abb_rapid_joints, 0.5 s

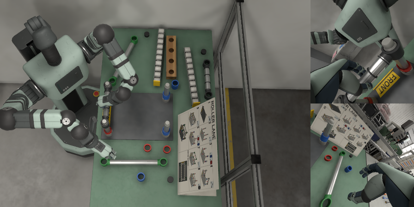R joints 148 23 54 96 52 -20 -29, 540 -104 243, 0 0 -100, 97 26 0, 54, tips 13 6 105, 20 73 106, 5 72 106, -9 34 55. L joints 157 -3 5 110 -61 -57 -79, 337 54 163, -1 1 -100, 70 71 0, 22, tips 13 -21 104, 20 -56 105, 6 -56 105, -9 -36 47. Torso joints 655. Base. Camera 914 -200 1656, -26 27 -93, 69 72 2
T_ROB_R: MoveAbsJ [147.6,23.5,54.3,95.6,52.4,-19.7,-28.7], vmax, fine, tool0;
T_ROB_R: g_MoveTo 54.2;
T_ROB_R: Set_thumb [12.9,5.6,104.9];
T_ROB_R: Set_index [19.6,72.6,105.6];
T_ROB_R: Set_middle [5.1,72.1,105.7];
T_ROB_R: Set_ring [-8.6,34.1,55.2];
T_ROB_L: MoveAbsJ [156.6,-2.8,5.3,109.8,-60.6,-57.3,-78.7], vmax, fine, tool0;
T_ROB_L: g_MoveTo 21.9;
T_ROB_L: Set_thumb [13.0,-21.4,104.4];
T_ROB_L: Set_index [20.0,-55.9,105.4];
T_ROB_L: Set_middle [6.0,-55.9,105.2];
T_ROB_L: Set_ring [-8.6,-35.8,47.0];
Set_torso [654.8];
Set_base [0.0,0.0,0.0];

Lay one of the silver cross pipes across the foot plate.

T_ROB_R: MoveAbsJ [147.6,23.5,54.3,95.6,52.5,-19.6,-28.7], vmax, fine, tool0;
T_ROB_R: Set_thumb [13.0,5.7,104.9];
T_ROB_R: Set_index [19.5,72.8,105.6];
T_ROB_R: Set_middle [5.1,72.3,105.7];
T_ROB_R: Set_ring [-8.5,33.8,54.5];
T_ROB_L: MoveAbsJ [150.3,-9.2,1.3,114.0,-56.7,-47.9,-90.3], vmax, fine, tool0;
T_ROB_L: g_MoveTo 7.2;
T_ROB_L: Set_thumb [15.1,-44.0,97.2];
T_ROB_L: Set_index [18.7,-44.3,101.4];
T_ROB_L: Set_middle [4.5,-44.3,100.5];
Set_base [0.0,-0.1,0.0];
